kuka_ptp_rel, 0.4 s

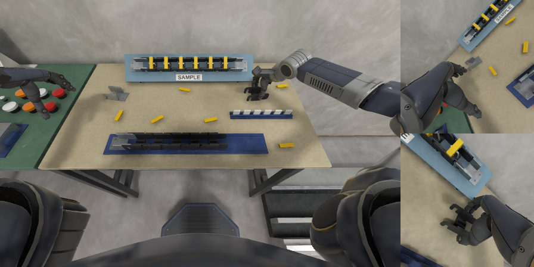R joints 47 90 -102 74 75 -45 31, 639 -264 887, 0 0 -100, 100 9 0, 65, tips 14 7 124, 24 86 125, 6 86 125, -10 41 66, -21 40 59. L joints 85 73 -52 97 79 -91 -8, 434 438 1031, 0 0 -100, -98 18 0, 96, tips 15 12 123, 21 -106 124, 4 -106 125, -13 -107 122, -28 -104 102. Torso joints 529. Base. Head 0 58. Camera 102 1 1375, 53 0 -85, 0 -100 0

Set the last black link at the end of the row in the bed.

R: PTP_REL {A1 0.00, A2 -0.53, A3 -0.38, A4 -0.09, A5 -0.54, A6 0.48, A7 0.21}
R: GRIP(62.2)
R: SET_thumb({thumb_x 0.4, thumb_y 2.5, thumb_z 0.0})
R: SET_index({index_x 0.0, index_y -1.7, index_z 0.0})
R: SET_middle({middle_x 0.0, middle_y -1.7, middle_z 0.0})
L: PTP_REL {A1 0.03, A2 -0.11, A3 -0.07, A4 0.04, A5 -0.08, A6 0.06, A7 -0.03}
